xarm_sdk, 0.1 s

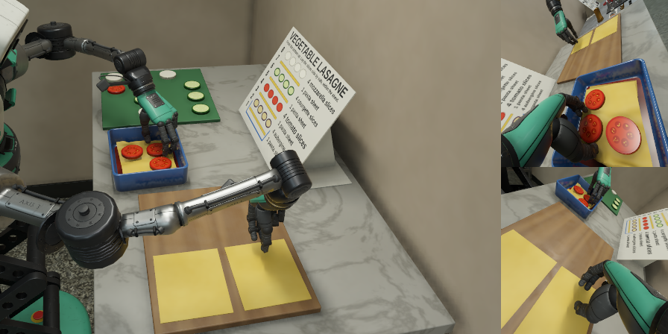R 611 -348 66, -1 -18 -98, 4 98 -18, 27, tips 15 26 124, 24 68 126, 6 68 126, -10 41 65, -21 39 59. L 473 86 40, 1 0 -100, -54 84 -1, 61, tips 15 -9 124, 24 -85 125, 7 -85 125, -10 -40 66, -22 -39 60. Base. Camera 317 -1045 771, 28 77 -57, 95 -30 6
right.set_servo_cartesian([611.0, -347.5, 66.1, -169.7, 0.0, 177.4])
right.set_gripper_position(243)
right.move_thumb(14.8, 25.5, 124.3)
right.move_index(23.9, 68.0, 125.7)
right.move_middle(6.2, 68.0, 125.8)
right.move_ring(-10.3, 40.7, 65.4)
right.move_little(-21.4, 38.9, 59.4)
left.set_servo_cartesian([473.1, 85.9, 39.8, -179.6, 0.2, -147.6])
left.set_gripper_position(537)
left.move_thumb(15.0, -9.3, 124.0)
left.move_index(24.0, -84.9, 125.4)
left.move_middle(6.6, -85.0, 125.3)
left.move_ring(-10.3, -40.3, 65.6)
left.move_little(-21.7, -38.8, 59.8)
base.move(0.0, 0.0, 0.0)

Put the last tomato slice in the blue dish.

right.set_servo_cartesian([610.9, -347.5, 66.2, -169.7, 0.0, 177.4])
right.set_gripper_position(242)
right.move_thumb(14.9, 25.6, 124.3)
right.move_index(23.9, 68.1, 125.7)
right.move_middle(6.3, 68.0, 125.8)
right.move_ring(-10.3, 40.7, 65.0)
right.move_little(-21.2, 38.8, 59.3)
left.set_servo_cartesian([472.9, 85.6, 60.8, -179.6, 0.2, -147.6])
left.set_gripper_position(557)
left.move_thumb(15.0, -8.1, 124.0)
left.move_index(24.0, -86.3, 125.4)
left.move_middle(6.6, -86.4, 125.2)
left.move_ring(-10.3, -40.1, 65.7)
left.move_little(-21.1, -38.9, 59.3)
base.move(0.0, -0.1, 0.0)
